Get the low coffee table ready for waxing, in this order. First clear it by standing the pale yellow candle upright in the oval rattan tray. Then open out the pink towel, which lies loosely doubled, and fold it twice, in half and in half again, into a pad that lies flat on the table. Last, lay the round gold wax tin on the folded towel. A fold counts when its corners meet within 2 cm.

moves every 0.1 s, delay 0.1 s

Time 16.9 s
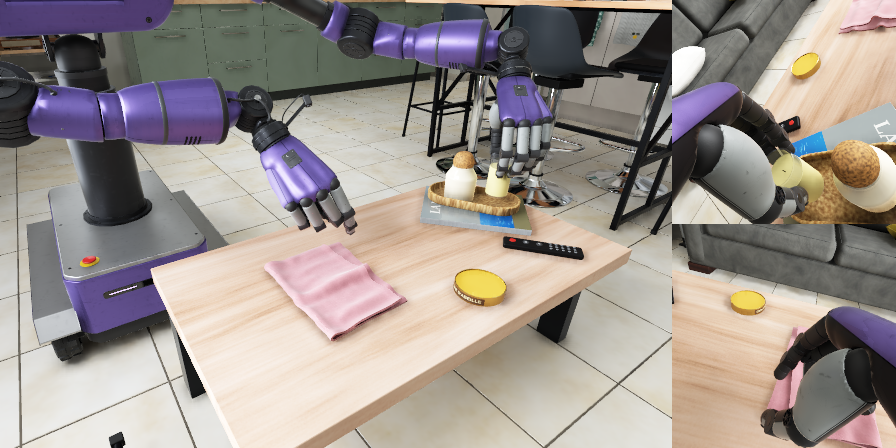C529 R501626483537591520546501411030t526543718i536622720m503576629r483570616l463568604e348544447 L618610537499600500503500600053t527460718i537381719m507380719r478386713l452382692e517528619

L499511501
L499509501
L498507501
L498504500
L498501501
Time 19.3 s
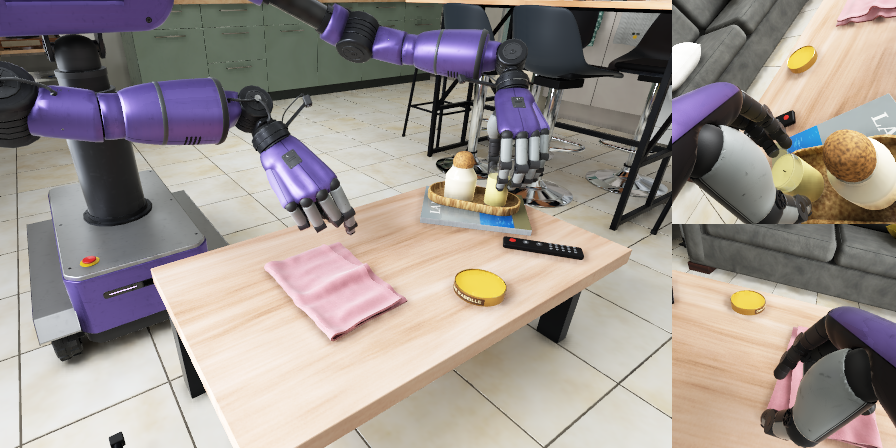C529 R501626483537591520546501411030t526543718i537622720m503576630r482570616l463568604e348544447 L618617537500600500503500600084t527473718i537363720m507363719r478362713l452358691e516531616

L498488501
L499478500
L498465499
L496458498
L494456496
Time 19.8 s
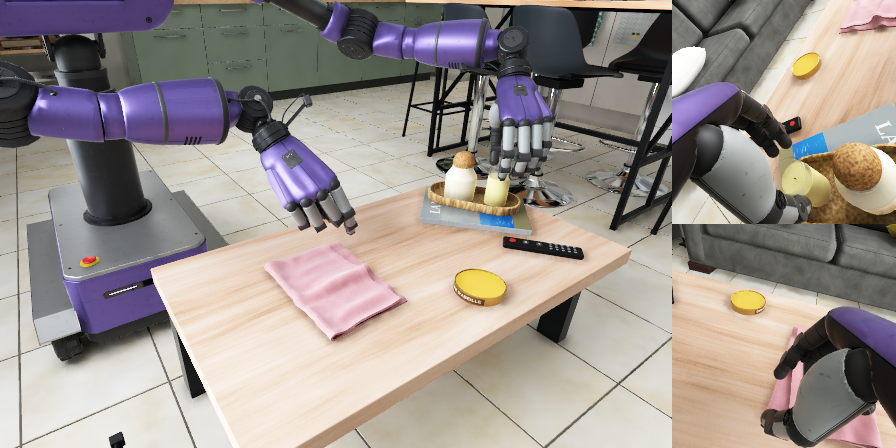C529 R501626483537591520546501411030t526543718i537622720m503576630r482570616l463568604e348544447 L618606536500600500503500600084t527473718i537363720m507363719r478362713l452358691e516529619

L492461494
L492470494
L494479496
L497489498
Le505497487
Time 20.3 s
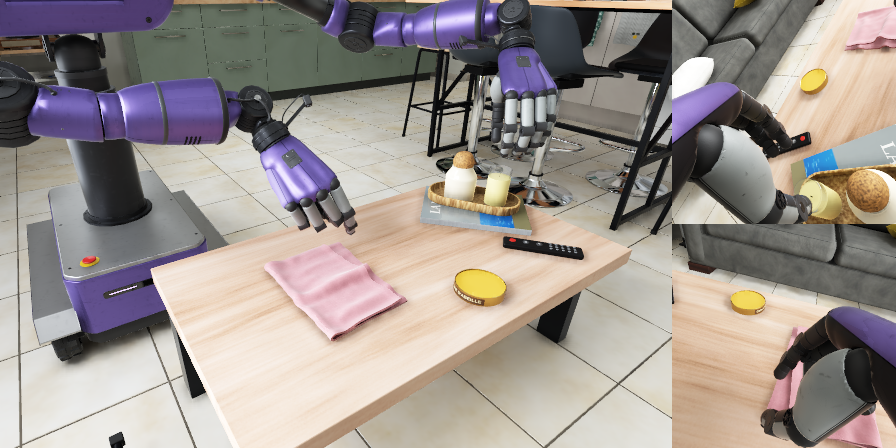C529 R501626483537591520546501411030t526543718i537622720m503576630r482570616l463568604e348544447 L615590533501600500503500600084t527473718i537363720m507363719r478362713l452358691e517524624

hold
hold
hold
Li500499500
L498500501t500507501i498490502m500512495r500504499l500501500
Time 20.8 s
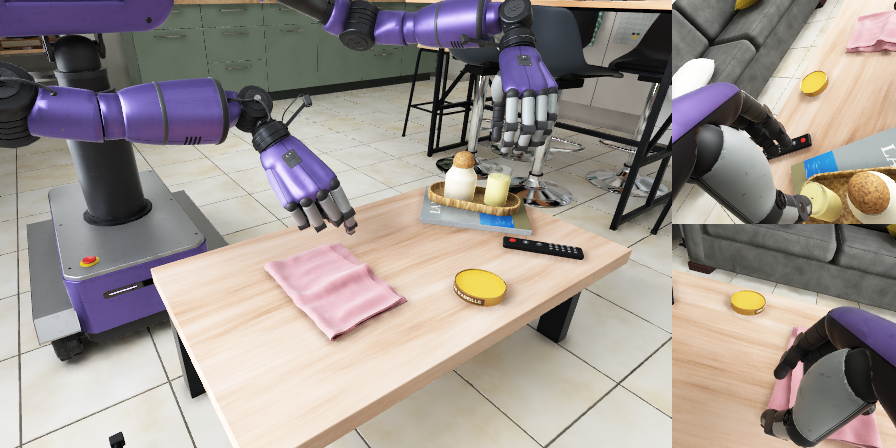C529 R501626483537591520546501411030t526543718i537622720m503576630r482570616l463568604e348544447 L615590533500600500503500600084t527473718i537363720m507363719r478362713l452358691e518523624

Lt500522502i495475502m501538474r501530486l502518499
Lt500529501i492470500m503555441r502559455l507549482
Lt501529498i492473497m503543431r503556424l511571441
Lt500522497i495484497m503518451r502531430l507550426
Lt500515497i498489497r501507458l502517443
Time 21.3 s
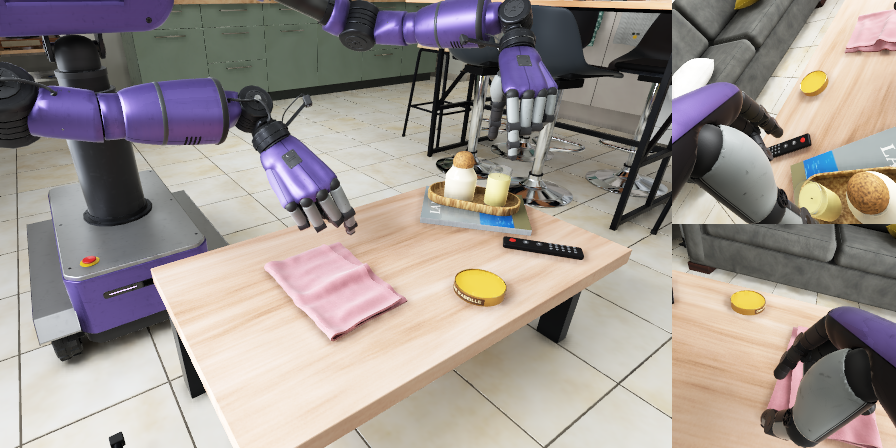C529 R501626483537591520546501411030t526543718i537622720m503576630r482570616l463568604e348544447 L615590533500600500503500600107t527508718i528326720m510423648r481429645l462429648e518523624

Lm500501490r501500483l501500478
Lm500500492r500498493l501499495
Lr501500497l501500497
Lr500500498l501500497
L497499498t499492502i499514502l500498496
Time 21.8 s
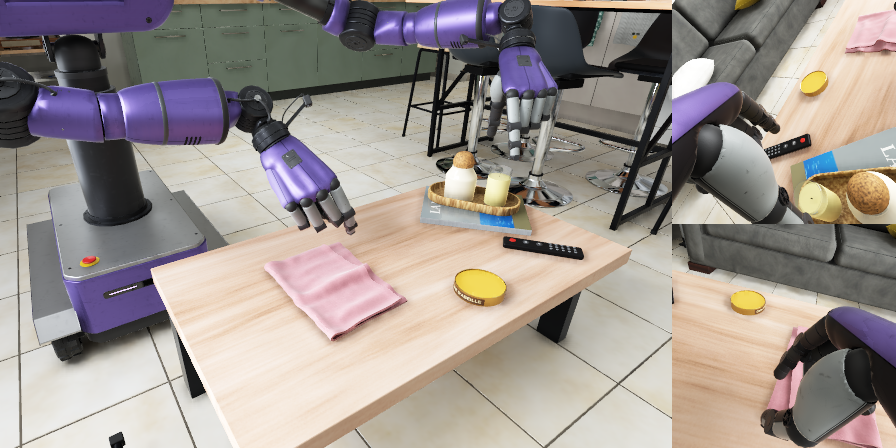C529 R501626483537591520546501411030t526543718i537622720m503576630r482570616l463568604e348544447 L615590533500600500503500600122t527519716i527318717m511424631r483430617l463434608e518523624

L492498492t499488502i499519502l500498497
L485497484500499500500t500488501i500515501
L480497477500497500500t500489500i500511500
L476498471500496501500t500490500i500511500
L472499466500495502500t500489500i500511500
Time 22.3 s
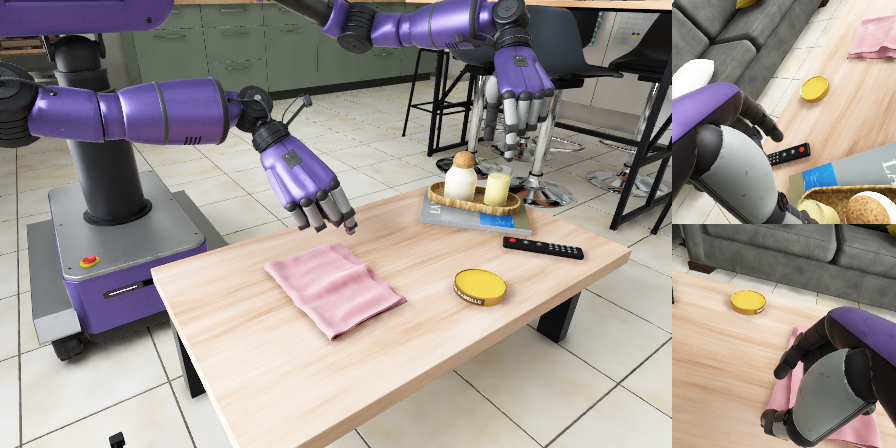C529 R501626483537591520546501411030t526543718i537622720m503576630r482570616l463568604e348544447 L610589527500600500501500600096t526504718i526339720m511424630r482430616l462432605e517525625

L471500464499494502500t500490500i500511500
L470500463498494502500t500490500i500511500
L471500464498493502500t500490500i500511500
L471499464498493502500t500490500i500512500
L471500463498494502500t500490500i500512500
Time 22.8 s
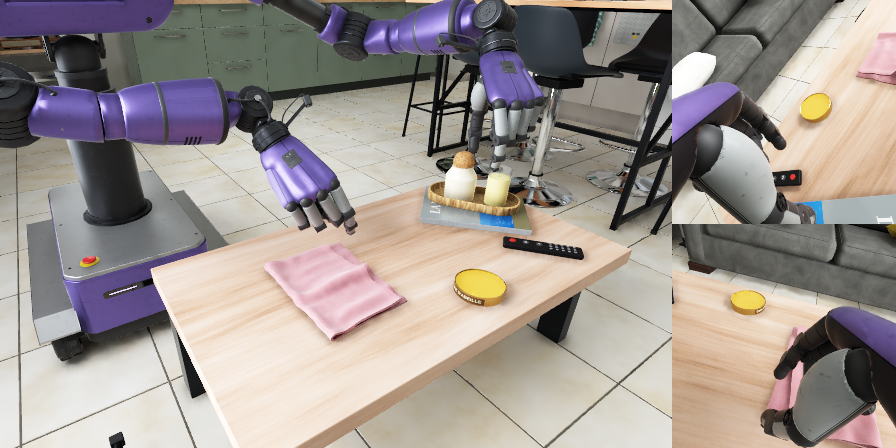C529 R501626483537591520546501411030t526543718i537622720m503576630r482570616l463568604e348544447 L593590505496600502487498599067t526486718i526360720m511424630r482430616l462432605e514531624

L471502463498494502500t500490500i500512500
L471505464497494502500t500490500i500512500
L471506464497494502500t500490500i500506500
L471508465498494502500t500489500i500505500
L471510464498494502500t500489500
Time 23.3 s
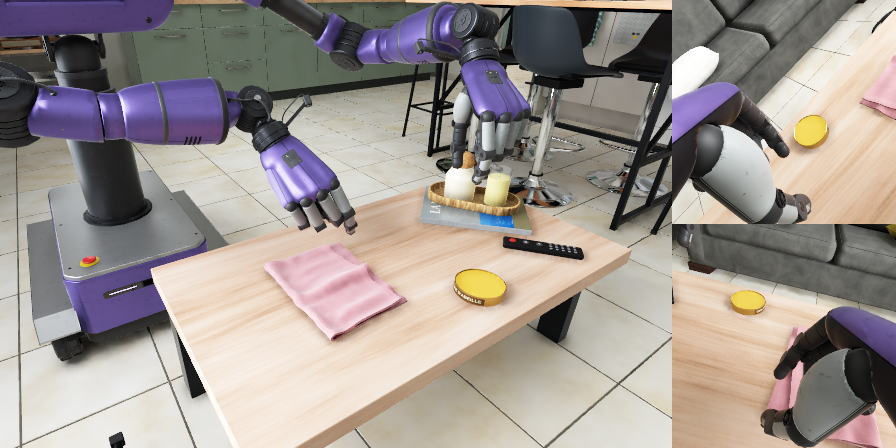C529 R501626483537591520546501411030t526543718i537622720m503576630r482570616l463568604e348544447 L577592486492600500475498597043t526469718i527376720m511424630r482430616l462432605e512538618

L472513465498495502500t500500499
L472514466498495501500t501496499i500506499m500499498r500500498l501500498
L472514466498495501500t500495500i499501500m500499500r501500500l501500500
L472514466498495501500t500493500i500504499m500500499r500500499l501500499
L473514465498494501500t501489499i501509498m500500495r500499496l501499496
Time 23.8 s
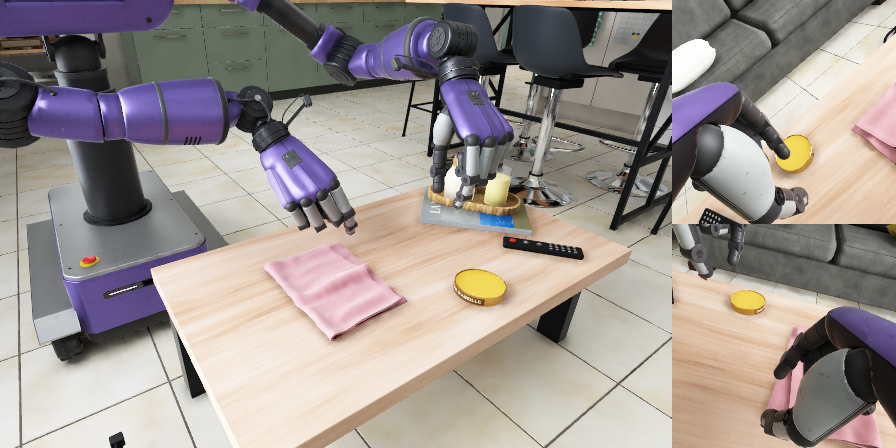C529 R501626483537591520546501411030t526543718i537622720m503576630r482570616l463568604e348544447 L562600467489599498465498594031t526460717i527380720m511424629r483430615l463432604e508547608

L472515465498494501500t500499500i500499500m500500501r500500501l501500500
L471515466498495501500i499495501l500500502
L472515466498495500500
L473514466498495500500
L474514468498495501500
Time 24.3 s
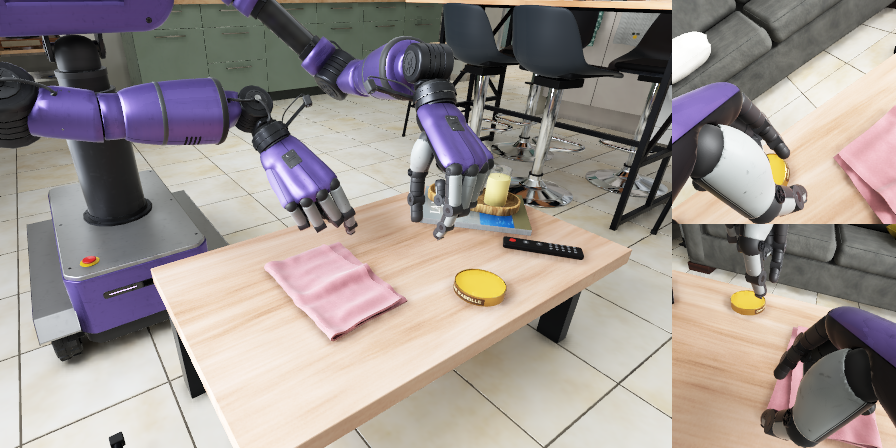C529 R501626483537591520546501411030t526543718i537622720m503576630r482570616l463568604e348544447 L547608448486599495455498589029t526457717i527379720m511424630r483430616l463432604e501556595

L476515471498495501500
L479517475498495500500
L482518480
L487519486499498500500
L493520492499498500500
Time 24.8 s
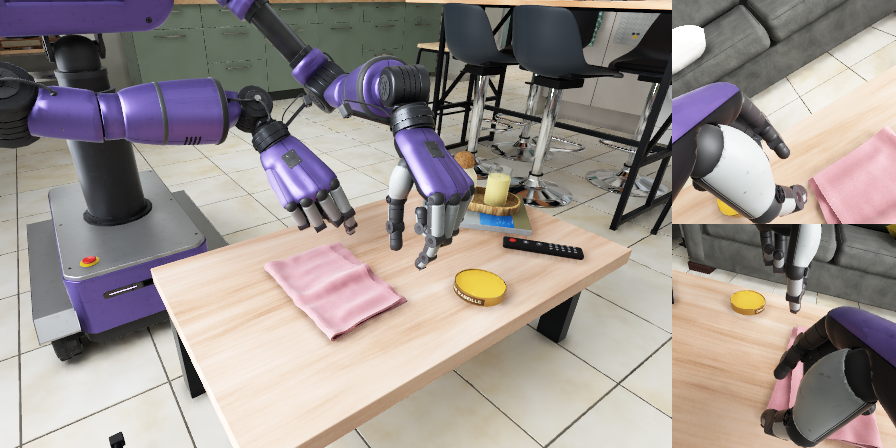C529 R501626483537591520546501411030t526543718i537622720m503576630r482570616l463568604e348544447 L536617433485599493448498586029t526457717i527379720m511424630r483430616l463432604e494563584

L497520498
L499517501
L500512502
L500508502
hold
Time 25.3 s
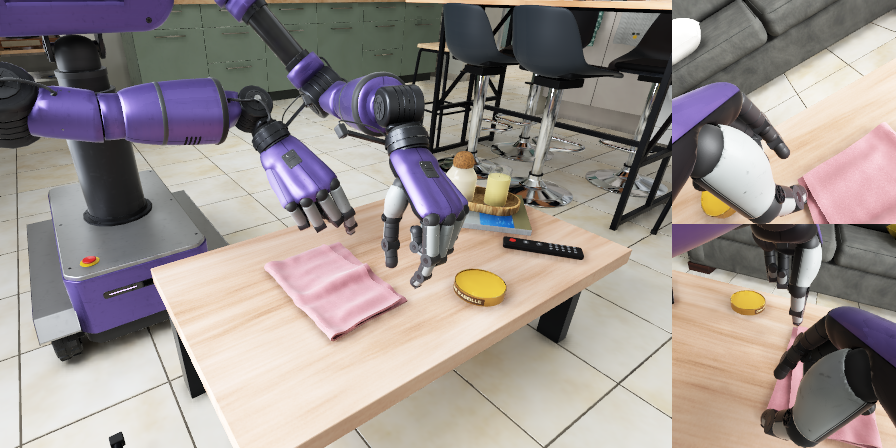C529 R501626483537591520546501411030t526543718i537622720m503576630r482570616l463568604e348544447 L535626432484598492447498585029t526457717i527379720m511424630r483430616l463431604e490566582

hold
hold
hold
hold
hold
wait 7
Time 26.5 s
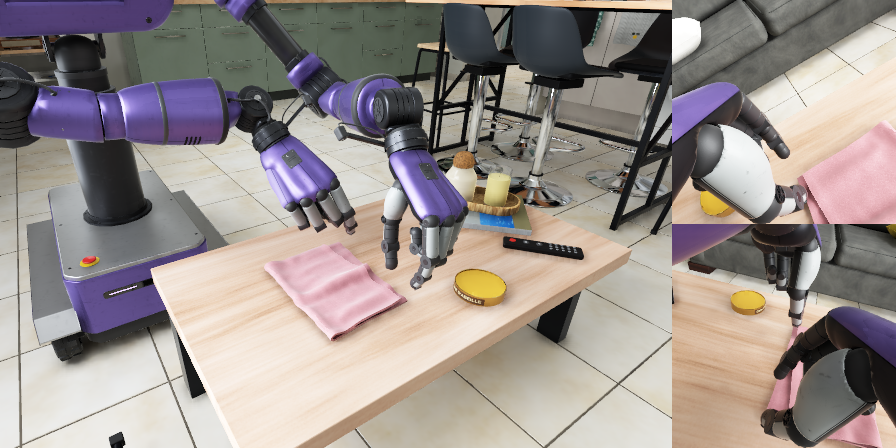C529 R501626483537591520546501411030t526543718i537622720m503576630r482570616l463568604e348544447 L535626432485598492447499585029t526457717i527379720m511424630r483430616l463431604e490566583

hold
hold
hold
hold
hold
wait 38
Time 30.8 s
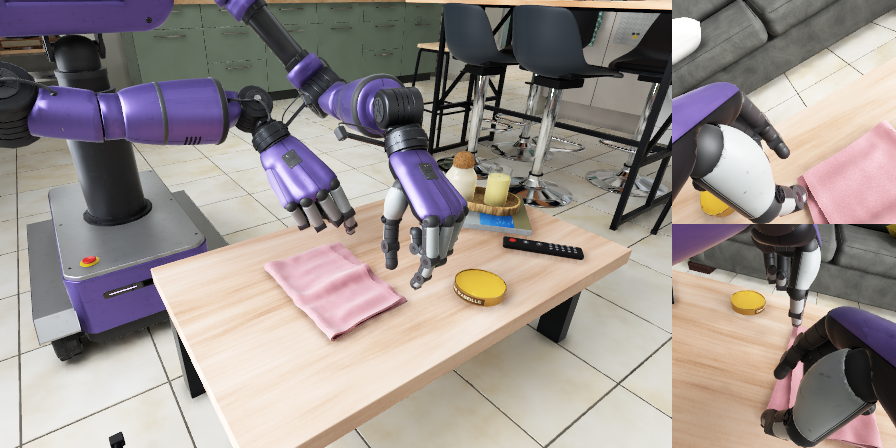C529 R501626483537591520546501411030t526543718i537622720m503576630r482570616l463568604e348544447 L535626432485598492447499585029t526457717i527379720m511424630r483430616l463431604e490566583

hold
hold
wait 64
R500508500 L501507500
R500517499500499500500 L501516499
R500524499 L501523499500501500500
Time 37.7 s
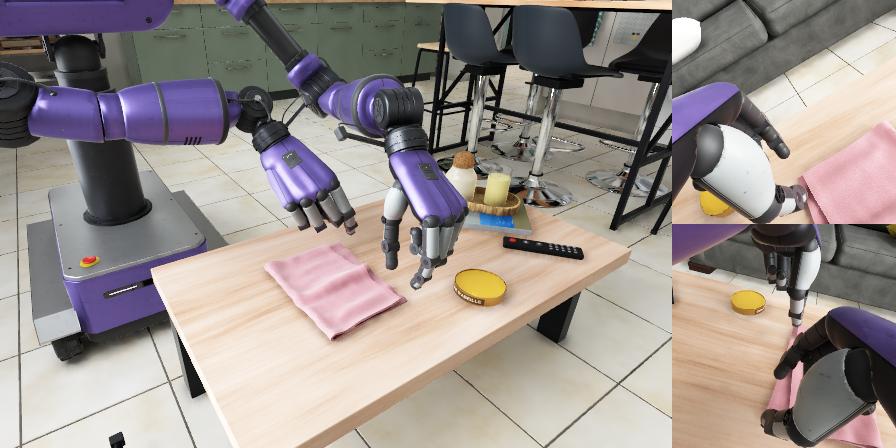C529 R501626483537591520546501411030t526543718i537622720m503576630r482570616l463568604e348544447 L535626432485598492447499585029t526457717i527379720m511424630r483430616l463432604e490566582

R500522500500499499500e495514512 L501522500
R499518501e493517516 L500516500
R499516501 L500514501
R499512500 L500511501
R499508500 L500509502
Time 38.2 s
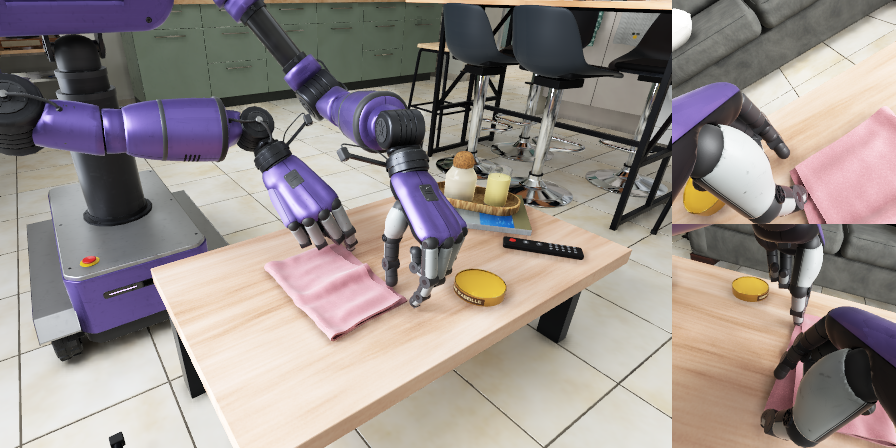C529 R501638482536591522548502412030t526543718i537622720m503576630r482570616l463568604e346550453 L536638431484598492448498585029t526457717i527379720m511424630r483430616l463431604e487568581

R499504500i498499500m501500500
Ri496499500m502500500
Rm503500500
Ri496498500m503501501
Rt499500500i496498500
